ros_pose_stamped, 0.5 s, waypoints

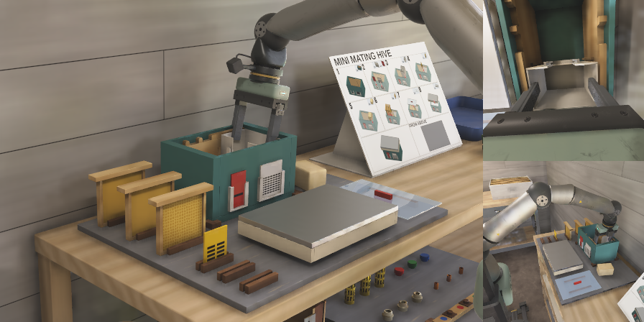R 34 -653 133, 22 0 -97, 0 -100 0, 86. Base. Camera 1129 364 554, -69 -66 -30, -70 72 3
pose: {position: {x: 0.0336, y: -0.6533, z: 0.1327}, orientation: {x: 0.994, y: -0.001, z: 0.113, w: 0.000}}
gripper: {position: 0.0855}
base: {forward: 0.0000, left: 0.0000, turn_left: 0.000}

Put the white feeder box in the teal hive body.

pose: {position: {x: 0.0336, y: -0.6530, z: 0.1285}, orientation: {x: 0.994, y: -0.001, z: 0.113, w: 0.000}}
gripper: {position: 0.0755}
